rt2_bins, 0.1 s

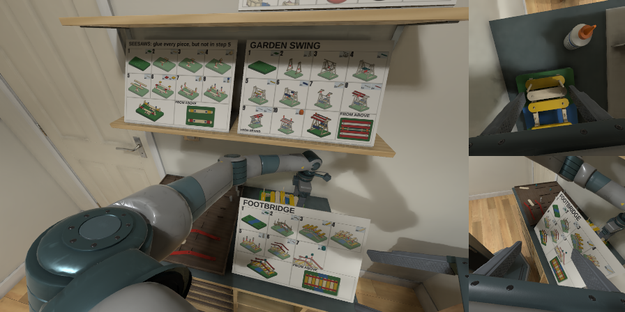R 393 -62 344, -1 71 -71, 100 1 0, 113. L 737 190 55, -1 -1 -100, -87 -49 1, 99. Base. Head 42 36. Camera 122 58 742, 60 54 -59, 67 -74 0

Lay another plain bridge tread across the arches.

0 128 128 128 128 128 128 31 127 129 134 128 128 128 59 128 128 128 128 128
